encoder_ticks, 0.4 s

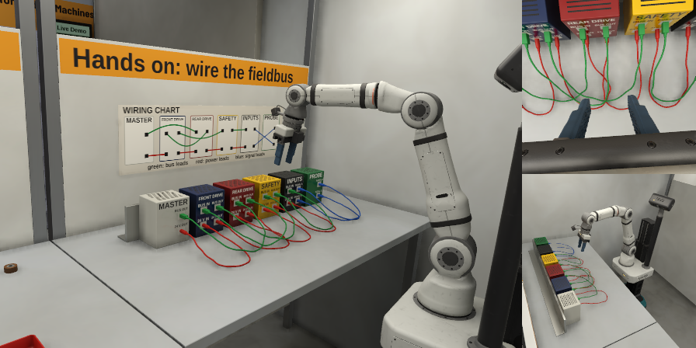R joints -7 14 79 -3 75 13, 607 59 269, 21 -2 -98, -9 -100 1, 50. Torso joints 382. Base. Camera -142 1169 510, 59 -78 -21, -79 -61 6
1964,2206,2951,2014,2900,2192,50,382,0,0,2048

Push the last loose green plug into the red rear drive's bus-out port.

done
